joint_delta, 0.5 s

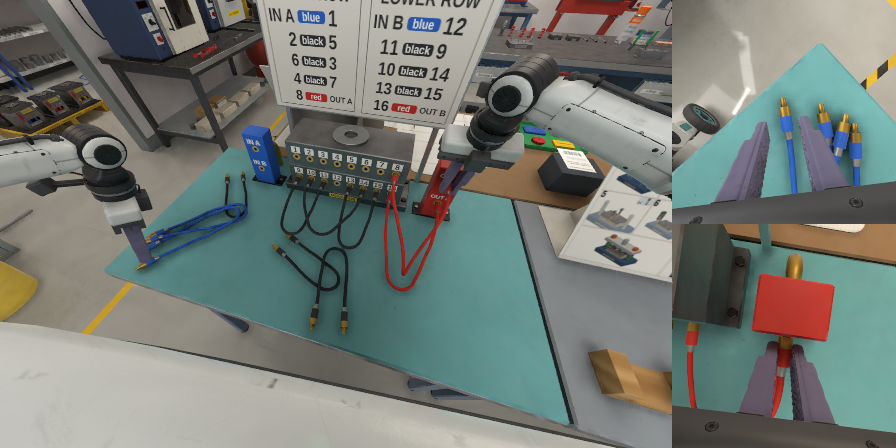R joints 84 34 -79 85 71 -88 56, 592 -187 992, 27 -3 -96, -11 -99 0, 15. L joints 105 79 -122 99 84 -90 160, 339 520 904, -24 20 -95, 64 77 0, 34. Torso joints 404. Base. Head 10 52. Camera 142 13 1367, 61 11 -79, 17 -98 0

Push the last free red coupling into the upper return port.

R500494499485492508493485 L499496500496502501499500 B500500500 E500500
